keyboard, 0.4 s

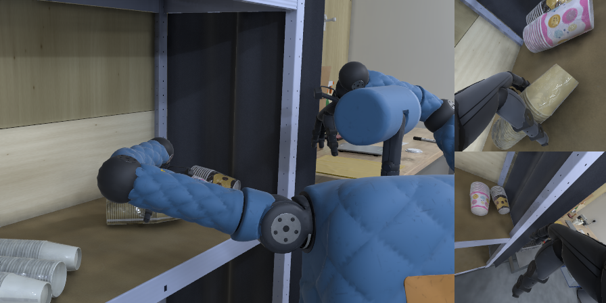R 271 252 1376, 0 100 0, -20 0 98, 96, tips 17 -13 122, 29 106 124, 6 107 125, -18 107 121. L -212 446 1389, -24 97 -1, 18 4 -98, 96, tips 17 13 122, 29 -106 123, 6 -107 125, -18 -107 121. Camera 481, 1 19 98, 100 -3 0

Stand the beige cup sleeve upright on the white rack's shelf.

L> f6 thumb 0 -1 0 index 0 1 0 middle 0 1 0 ring 0 2 0
